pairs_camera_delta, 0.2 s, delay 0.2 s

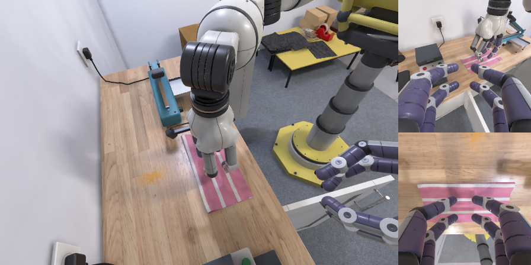R 44 81 636, 8 60 79, -31 -74 59, 40, tips 29 -33 234, 29 33 235, -29 33 234, -29 -33 234. L 272 123 400, -79 24 57, 17 -80 58, 33, tips 29 29 235, 29 -29 234, -29 -29 235, -29 28 235. Camera 1469, -8 -60 -79

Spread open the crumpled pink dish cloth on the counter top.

R: position x=+2 y=+14 z=+20 rotation rx=-0.2 ry=+0.1 rz=+0.0 grip=+1 index index_x=+0 index_y=+0 index_z=+0 middle middle_x=+0 middle_y=+0 middle_z=+0 ring ring_x=+0 ring_y=+0 ring_z=+0 | L: position x=+0 y=+0 z=+0 grip=-1 thumb thumb_x=+0 thumb_y=+0 thumb_z=+0 index index_x=+0 index_y=+0 index_z=+0 middle middle_x=+0 middle_y=-1 middle_z=+0 ring ring_x=+0 ring_y=+0 ring_z=+0
